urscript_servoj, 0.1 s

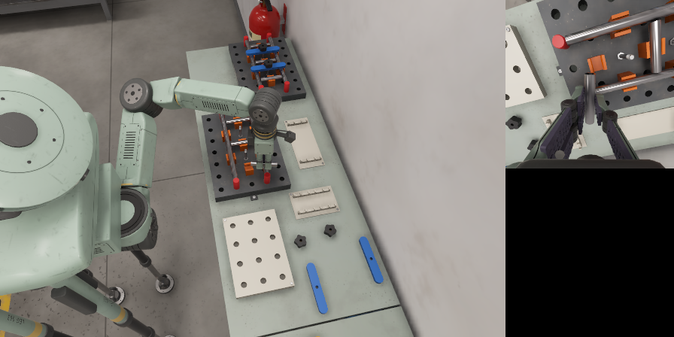R joints -83 112 71 109 63 98 -17, 619 159 114, 1 0 -100, 27 96 0, 15. Torso joints 582. Base. Camera 462 -431 1006, 11 54 -84, 98 -20 0
servoj([-1.4420, 1.9584, 1.2445, 1.9048, 1.0990, 1.7169, -0.2958])
rq_move(224)
set_torso([0.582])
set_base([0.000, 0.000, 0.0000])

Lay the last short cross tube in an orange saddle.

servoj([-1.5396, 1.9329, 1.2118, 1.9650, 1.0888, 1.7333, -0.4583])
rq_move(255)
